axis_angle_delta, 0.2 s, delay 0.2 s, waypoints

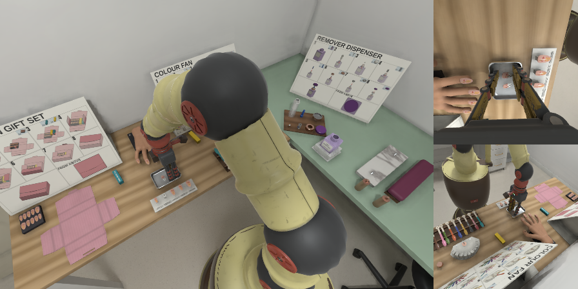R 497 193 827, 0 0 -100, -98 -21 0, 35. Camera 44 168 1590, 54 -21 -81, -36 -93 0

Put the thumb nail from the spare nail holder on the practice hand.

position: -0.4 -0.3 2.7; rotation: 0.88 0.45 -0.12 0.2
